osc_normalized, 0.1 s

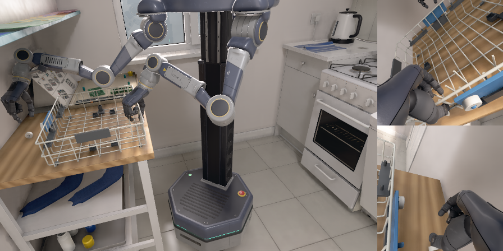R 568 -524 936, 4 9 -100, 97 25 6, 23, tips 15 20 124, 15 74 125, 6 43 74, -10 40 66, -21 39 60. L 330 -162 897, 0 0 -100, -76 65 0, 9, tips 15 -30 124, 15 -64 125, 6 -43 75, -10 -40 66, -21 -39 59. Base. Camera 924 474 1328, -73 -47 -50, -51 86 -6

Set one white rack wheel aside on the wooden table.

[0.000, 0.030, 0.006, 0.011, -0.015, 0.084, 0.52, 0.000, 0.000, 0.000, 0.000, 0.000, 0.000, 0.000, 0.000, 0.000, 0.000, 0.000, 0.000, 0.000, 0.000, 0.000, 0.000, 0.000, 0.000, 0.000, 0.000, 0.000, 0.81, 0.000, 0.000, 0.000, 0.000, 0.000, 0.000, 0.000, 0.000, 0.000, 0.000, 0.000, 0.000, 0.000, 0.000, 0.000, 0.000, 0.000, 0.000]
